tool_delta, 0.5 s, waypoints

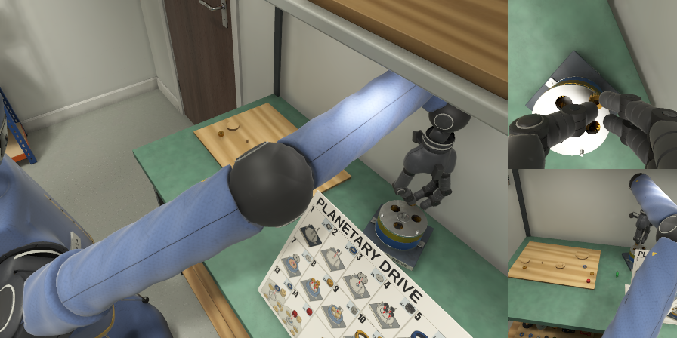R 382 727 612, 0 100 0, 100 0 5, 3, tips 0 -5 174, 15 17 176, -15 24 178. Base. Camera 844, -1 71 71, 100 2 0

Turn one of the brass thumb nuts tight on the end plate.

R503498502499500557497t500507497i500494498m500500500 B500500500
